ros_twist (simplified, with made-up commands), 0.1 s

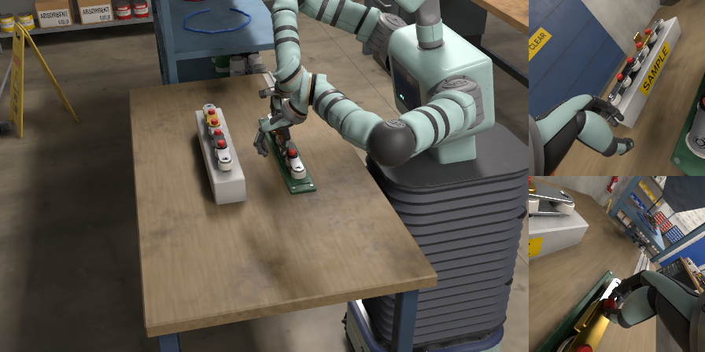R 429 -200 68, 3 2 -100, 1 -100 -2, 10, tips 13 28 104, 20 52 105, 6 49 105. L 503 100 133, 0 0 -100, -94 34 0, 30, tips 13 -18 104, 20 -60 106, 5 -61 105. Base. Camera 771 1465 936, -15 -83 -53, -98 20 -4

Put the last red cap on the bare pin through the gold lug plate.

right_twist: {linear: {x: -0.004, y: 0.006, z: -0.008}, angular: {x: -0.24, y: 0.00, z: 0.00}}
right_gripper: {position: 0.000}
right_thumb: {thumb_x: 0.000, thumb_y: 0.000, thumb_z: 0.000}
right_index: {index_x: 0.000, index_y: 0.000, index_z: 0.000}
right_middle: {middle_x: 0.000, middle_y: 0.000, middle_z: 0.000}
left_twist: {linear: {x: 0.000, y: 0.004, z: -0.001}, angular: {x: 0.00, y: 0.00, z: 0.00}}
left_gripper: {position: 0.030}
left_thumb: {thumb_x: 0.000, thumb_y: 0.000, thumb_z: 0.000}
left_index: {index_x: 0.000, index_y: 0.000, index_z: 0.000}
left_middle: {middle_x: 0.000, middle_y: 0.000, middle_z: 0.000}
cmd_vel: {linear: {x: 0.000, y: 0.000}, angular: {z: 0.00}}
